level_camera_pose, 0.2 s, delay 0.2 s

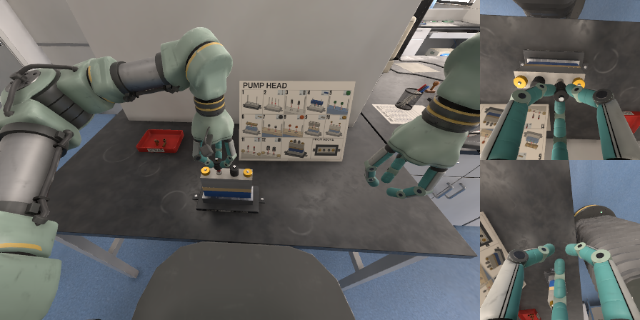R 305 293 223, 0 100 0, -68 0 -73, 21, tips 0 -18 147, 16 10 146, -16 9 147. L -60 329 325, 0 100 0, -87 0 -49, 18, tips 0 19 146, 14 -8 146, -14 -8 146. Base. Head 3 45. Camera 1332, 0 71 70, 100 0 0
R576573306500600500432500427021t500500500i500500500m500500500 L485582331500600500413500451018t500500500i500500500m500500500 B500500500 E500500

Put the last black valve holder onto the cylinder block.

L485585331500600500413500451003t500491496i490507494m510506495
